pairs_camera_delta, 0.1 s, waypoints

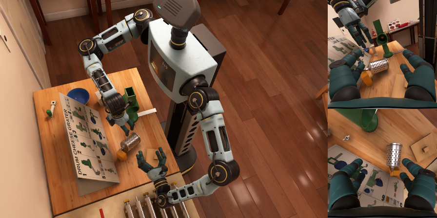R -202 78 1257, -3 46 89, 81 53 -25, 83, tips 19 -50 131, 19 50 131, -19 50 131, -19 -50 131. L -67 206 1227, -36 -81 46, 85 -7 53, 86, tips 18 51 131, 19 -51 131, -19 -51 131, -19 51 131. Base. Camera 1301, 8 -52 -85

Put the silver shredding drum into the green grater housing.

R: position x=+41 y=+51 z=+44 rotation rx=-8.9 ry=-4.1 rz=+6.4 grip=+1 thumb thumb_x=+0 thumb_y=+0 thumb_z=+0 index index_x=+0 index_y=+0 index_z=+0 middle middle_x=+0 middle_y=+0 middle_z=+0 ring ring_x=+0 ring_y=+0 ring_z=+0 | L: position x=+0 y=+0 z=+0 rotation rx=+0.0 ry=+0.2 rz=+0.0 grip=-1 thumb thumb_x=+0 thumb_y=-1 thumb_z=+0 index index_x=+0 index_y=+0 index_z=+0 middle middle_x=+0 middle_y=+0 middle_z=+0 ring ring_x=+0 ring_y=+0 ring_z=+0 | base forward=+0 left=+0 turn_left=+0.0
